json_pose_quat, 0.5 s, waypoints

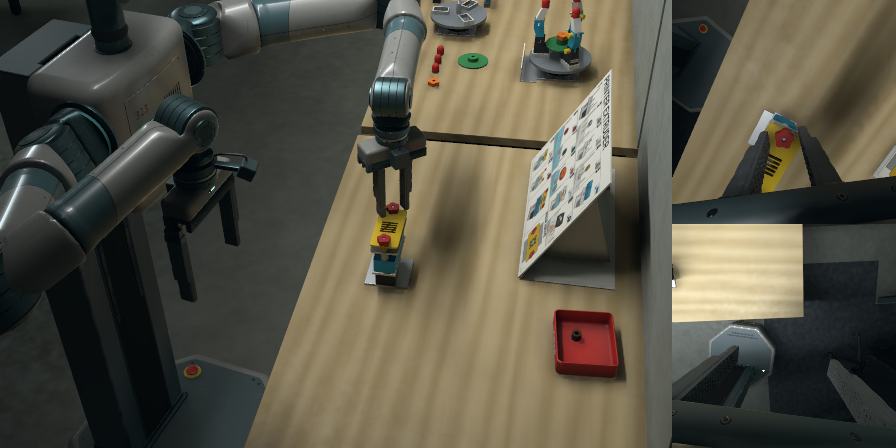R 395 -300 363, 0 0 -100, 0 -100 0, 128. L 505 203 138, 0 0 -100, 67 74 1, 42. Base. Camera 1057 -1228 1333, -34 70 -63, 92 40 -5
{"right": {"position": [0.395, -0.300, 0.363], "rotation": [0.001, 1.000, -0.001, 0.002], "gripper": 0.128}, "left": {"position": [0.505, 0.203, 0.138], "rotation": [0.000, 0.362, 0.932, 0.003], "gripper": 0.042}, "base": [0.000, 0.000, 0.000]}

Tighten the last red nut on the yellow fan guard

{"right": {"position": [0.396, -0.300, 0.363], "rotation": [0.001, 1.000, -0.001, 0.001]}, "left": {"position": [0.500, 0.198, 0.202]}}
